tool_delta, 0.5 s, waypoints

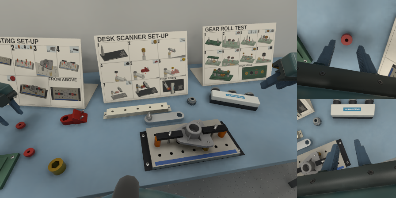R 357 248 334, 1 87 50, 100 0 -2, 34. L -518 419 360, 0 100 1, 30 -1 95, 48. Base. Camera 483, 0 67 74, 100 0 0

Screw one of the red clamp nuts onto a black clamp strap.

R500500500 L498500548501501499495 B500500500
